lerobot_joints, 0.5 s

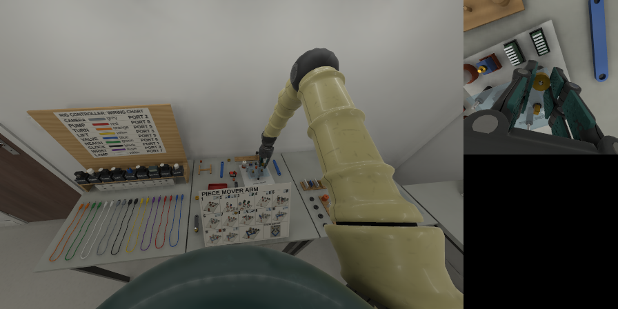R joints 112 5 -1 86 -3 -28 31, 807 -284 69, -2 0 -100, -55 -83 1, 21. Torso joints 783. Base. Head -5 45. Camera 131 -8 854, 70 -6 -71, -9 -100 0
{"j1.pos": 112.2, "j2.pos": 5.1, "j3.pos": -1.0, "j4.pos": 85.5, "j5.pos": -2.9, "j6.pos": -27.6, "j7.pos": 31.2, "grip.pos": 19, "t1.pos": 783.2, "forward.pos": 0.0, "left.pos": 0.0, "turn_left.pos": 0.0, "pan.pos": -5.1, "tilt.pos": 45.0}

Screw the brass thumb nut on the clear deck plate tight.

{"j1.pos": 111.9, "j2.pos": -1.0, "j3.pos": -8.0, "j4.pos": 85.6, "j5.pos": 16.3, "j6.pos": -28.5, "j7.pos": 62.3, "grip.pos": 0, "t1.pos": 783.3, "forward.pos": 0.0, "left.pos": 0.0, "turn_left.pos": 0.0, "pan.pos": -5.1, "tilt.pos": 45.0}
